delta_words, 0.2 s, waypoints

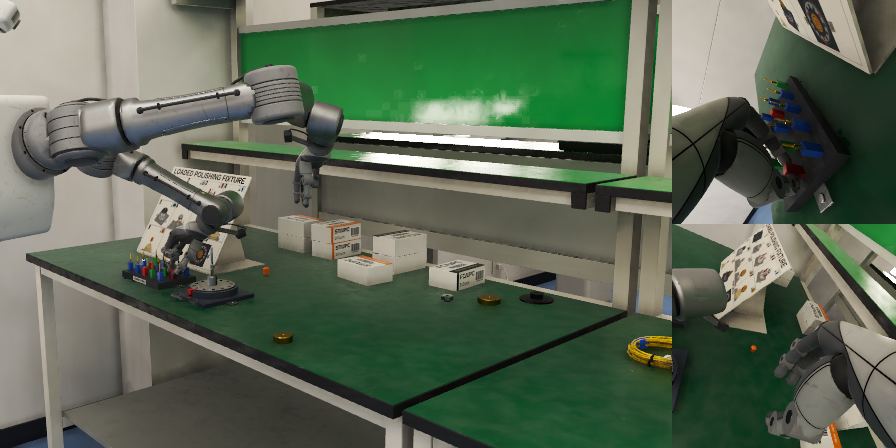R -83 272 1877, -9 100 0, -22 -2 98, 40, tips 14 23 134, 26 79 135, 7 79 135, -11 43 71. L -431 473 1962, -43 86 -28, 67 9 -73, 4, tips 16 -36 134, 17 -65 135, 7 -47 80, -11 -43 72. Base. Camera 515, 0 18 98, 100 0 0

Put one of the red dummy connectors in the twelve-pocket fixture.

R right 0 open 1t500499500i500500500m500500500r500500500 L right 0 close 4t500499500i500504500m500500500r500500500
